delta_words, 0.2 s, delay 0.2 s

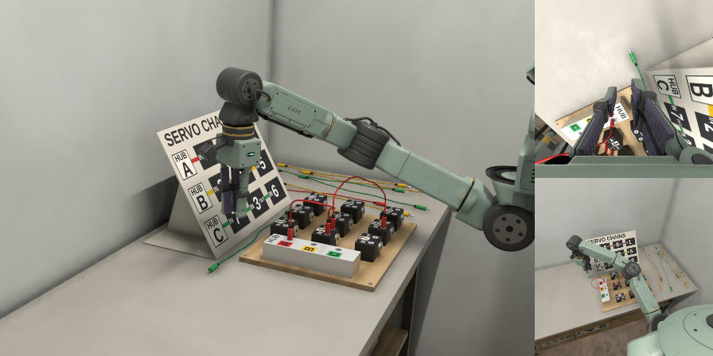R -47 462 1252, 0 100 0, -61 0 79, 22. Base. Camera 604, 1 30 95, 100 -3 0

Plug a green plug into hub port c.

R left 17 down 10 near 3 ccw 11 B500500500
